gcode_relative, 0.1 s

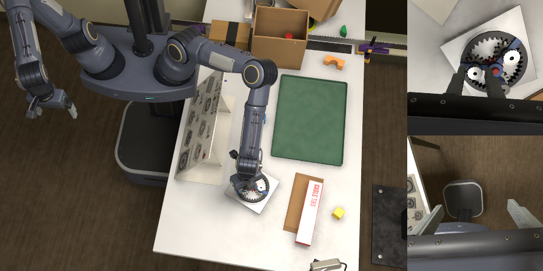R 409 -176 439, 0 0 -100, 0 -100 0, 110. L 459 464 67, 0 0 -100, -55 84 -1, 33. Base. Camera 1100 454 1792, -44 -9 -90, -13 99 -4

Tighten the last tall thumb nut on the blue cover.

T2 G91 G1 X0.4 Y-0.2 Z7.9 A0.4 B-0.2 C0.0 S60.0
